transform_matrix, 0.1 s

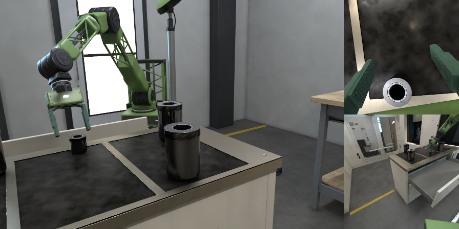R 1086 35 352, 34 34 -88, 71 -71 0, 90. Base. Camera 1889 498 613, -96 -15 -24, -15 99 -3
matrix: 0.623 0.707 0.335 1.086 0.621 -0.707 0.338 0.035 0.476 -0.002 -0.880 0.352; gripper: 0.090
base: 0.000 0.000 0.000

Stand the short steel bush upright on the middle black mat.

matrix: 0.626 0.708 0.328 1.040 0.623 -0.706 0.336 0.017 0.469 -0.006 -0.883 0.352
